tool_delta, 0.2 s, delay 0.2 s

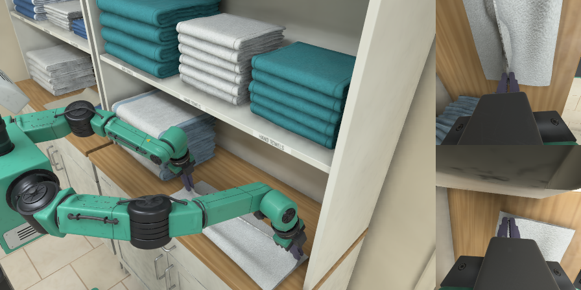R 225 766 621, 35 92 17, -65 37 -66, 4. L -96 767 909, 16 97 20, -71 25 -66, 4. Camera 810, 0 55 84, 100 0 0

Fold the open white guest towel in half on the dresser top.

R501496504502501501496 L500493503502499500497
